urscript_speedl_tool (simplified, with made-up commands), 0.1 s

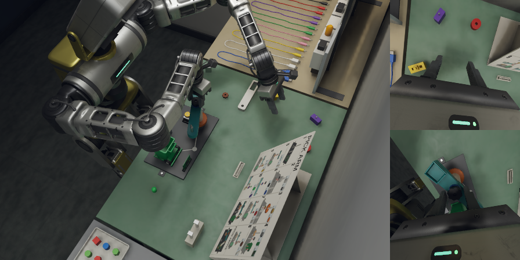R -72 1062 784, 0 100 0, 78 0 -62, 41. L 222 1107 786, 33 93 -18, -48 0 -88, 59. Base. Camera 1231, -6 85 53, 100 7 0

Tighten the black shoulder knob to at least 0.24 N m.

right: speedl(in_tool([0.000, 0.000, 0.000, 0.00, 0.00, 0.00]), a=5)
right: rq_move(161)
left: speedl(in_tool([0.000, 0.000, 0.000, 0.00, 0.00, 0.00]), a=5)
left: rq_move(119)
set_base([0.000, 0.000, 0.00])
